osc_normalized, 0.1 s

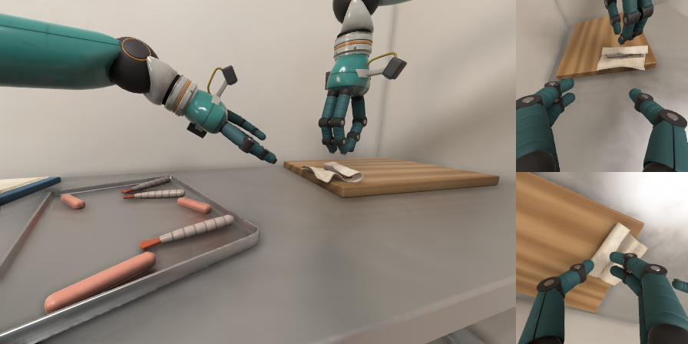R 499 -302 929, 2 -2 -100, -32 95 -3, 22, tips 0 -20 146, 12 19 146, -12 19 146. L 554 -156 923, 5 -85 -52, -96 9 -25, 80, tips 0 49 146, 12 -48 146, -12 -48 147. Base. Head -18 12. Camera 183 -29 957, 93 -30 -21, -31 -95 0

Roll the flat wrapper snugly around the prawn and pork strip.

[0.000, 0.010, 0.005, -0.010, 0.004, -0.124, 0.65, 0.000, 0.000, 0.000, 0.000, 0.000, 0.000, 0.000, 0.000, 0.000, 0.000, 0.000, 0.000, 0.000, 0.000, 0.000, -0.27, 0.000, 0.000, 0.000, 0.000, 0.000, 0.000, 0.000, 0.000, 0.000, 0.000, 0.000, 0.000, 0.000, 0.000]
